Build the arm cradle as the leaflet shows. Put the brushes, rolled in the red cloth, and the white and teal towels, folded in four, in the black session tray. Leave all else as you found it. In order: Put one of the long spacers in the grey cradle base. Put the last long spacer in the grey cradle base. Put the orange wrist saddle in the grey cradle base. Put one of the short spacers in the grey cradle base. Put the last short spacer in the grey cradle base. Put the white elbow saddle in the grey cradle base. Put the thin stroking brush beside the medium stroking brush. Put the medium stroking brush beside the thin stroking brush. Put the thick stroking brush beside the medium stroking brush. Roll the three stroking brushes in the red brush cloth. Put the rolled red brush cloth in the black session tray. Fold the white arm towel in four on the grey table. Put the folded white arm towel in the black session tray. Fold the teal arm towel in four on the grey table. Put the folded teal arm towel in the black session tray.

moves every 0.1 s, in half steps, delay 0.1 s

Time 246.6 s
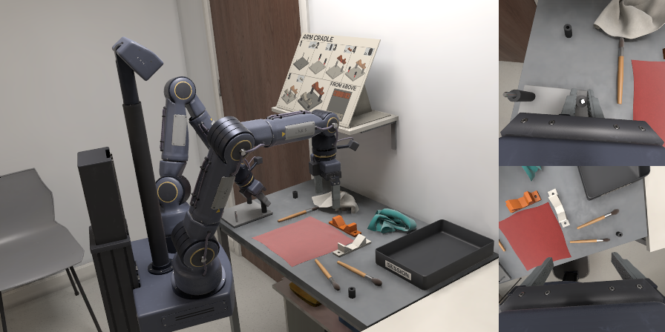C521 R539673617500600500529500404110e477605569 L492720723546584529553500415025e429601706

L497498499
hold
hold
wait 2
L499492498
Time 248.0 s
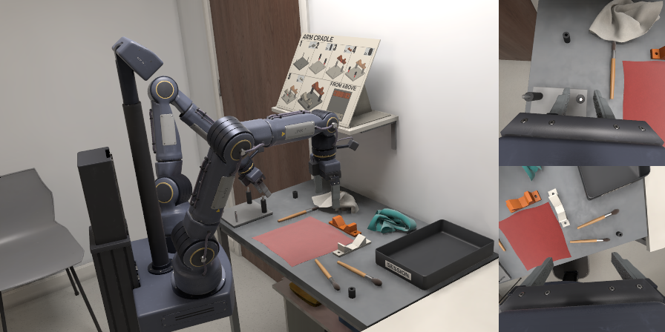C521 R538673617500600500529500404110e477605569 L492708721541589522547500412044e413600706

L522490470498526513500
L527498470499530512500
L527500470500530513500
L528498471499530512500
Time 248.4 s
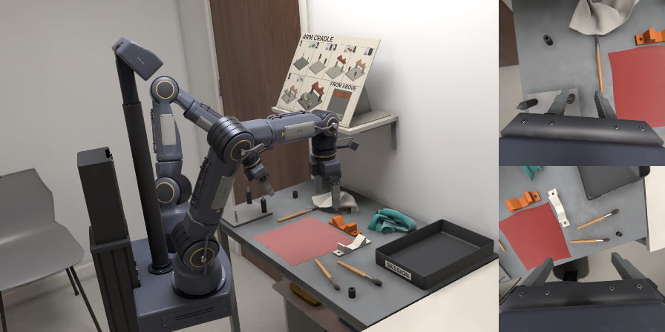C521 R538673617500600500529500404110e477605569 L498706714535593513527503404047e419600706

L529500469498530513503
L528502467498530513505
L525502466498530513500
L522500470499530512506
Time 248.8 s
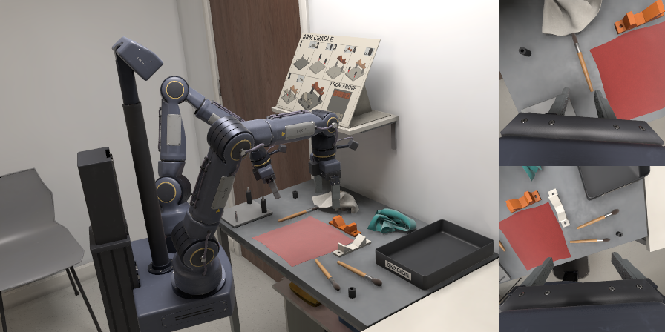C521 R539673617500600500529500404110e477605569 L504706707527596504504503400047e428601705

L525500471499530512500
L526500472499530512508
L526500472499530510500
L528502471499528510500
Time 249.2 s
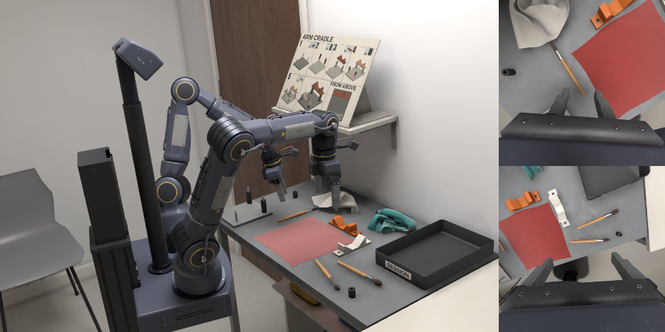C521 R538673617500600500529500404110e477605569 L510707701519598498480502402053e437603705

L538504470500528509500
L546506468502526508500
L553510467503526505500
L556510465503526505500
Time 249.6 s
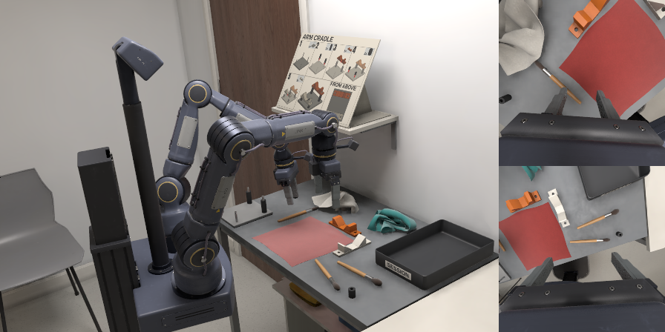C521 R538673617500600500529500404110e477605569 L519708694511599496460500408055e449607703

L556510465503524505504
L555508463504524503500
L556508461504526503500
L558506460505526504500
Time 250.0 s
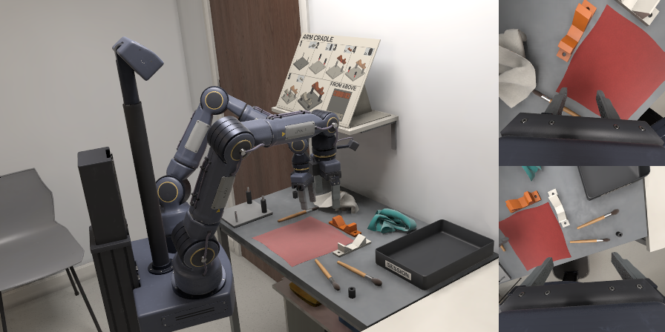C521 R538673617500600500529500404110e477605569 L532710686507600496443501418059e463614699

L560508463505526504500
L561512465502526504500
L558514469502524504500
L558516469504524503500
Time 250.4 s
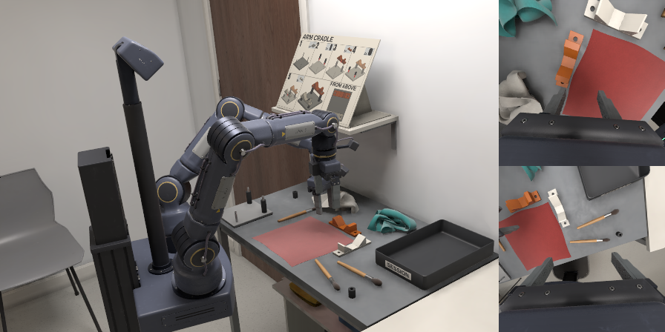C521 R539673617500600500529500404110e477605569 L546713678502600498428500431059e476624693

L557518471503522501503
L553520476503518501500
L543520483500514500500
L532518487500510500495
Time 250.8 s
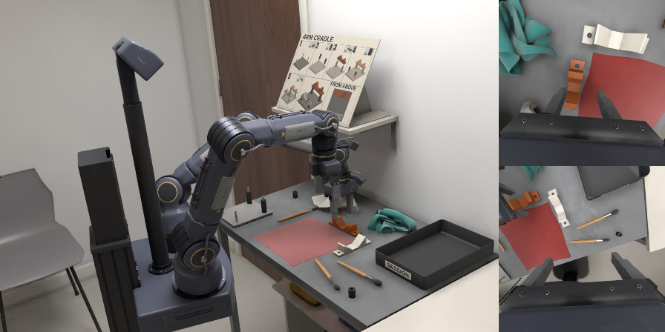C521 R539673617500600500529500404110e477604569 L558717672500600500418500443062e486637687

L520514494500506500500
L510508497499504498500
L503502501499502498505
hold
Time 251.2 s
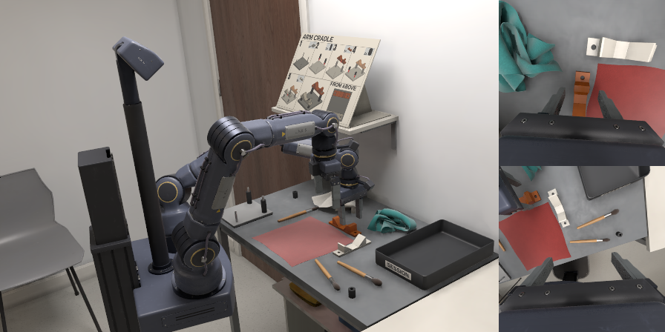C521 R539673617500600500529500404110e477604569 L563720671500600500415500447057e488641686

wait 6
L496498502
hold
hold
hold
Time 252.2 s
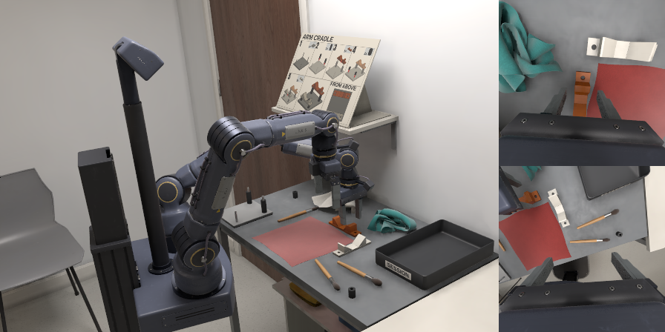C521 R539673617500600500529500404110e477604569 L563720671500600499415500447057e488641686

L498500501
L497502504500500500503
L496508505
L496512505500500500495
L497516504
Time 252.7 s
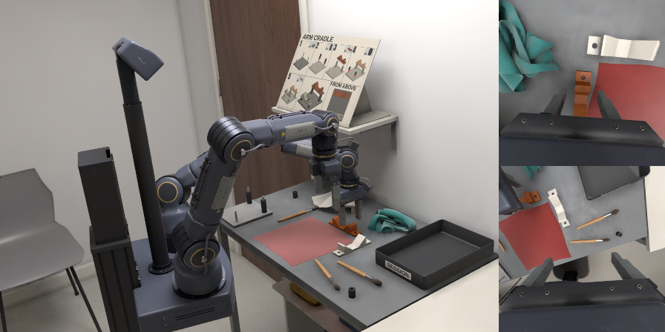C521 R538673617500600500529500404110e477604569 L562722672500600500415499447060e488641687

L496520502500500500489
L495522503
L496520505501500497490
L496518505
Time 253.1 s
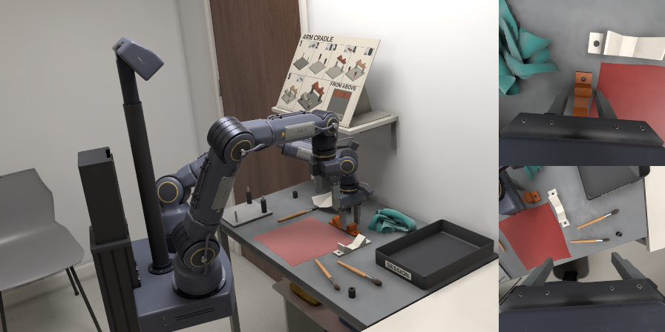C521 R539673617500600500529500404110e477604569 L562727672500600500415500447047e489642687

L495512503500500500500
L495508503
L496504502
L498502501
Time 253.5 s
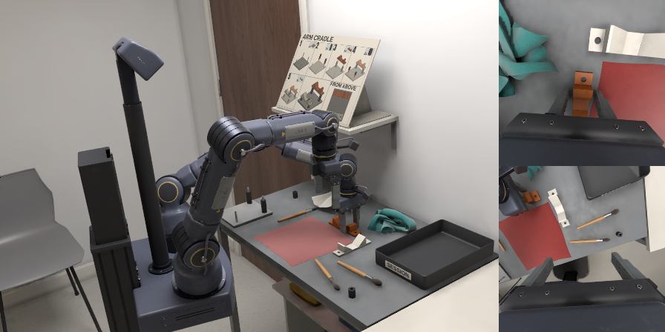C521 R539673617500600500529500404110e477604569 L562729673500600500415500447047e489643688

L498500501500500500503
hold
L498498501500500500460
L498498501500500500460
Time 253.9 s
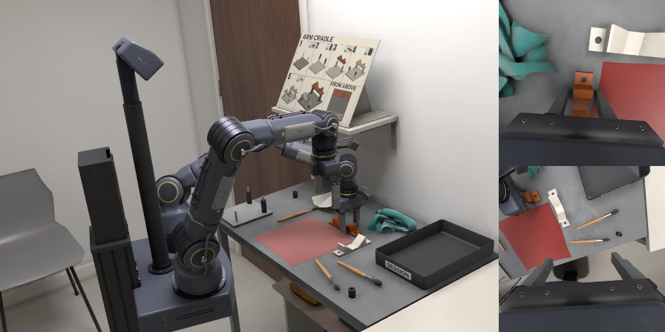C521 R538673617500600500529500404110e477604569 L562729673500600500415500447050e489643688

L497498499500500500460
L497498499500500500460
L498498501500500500460
hold
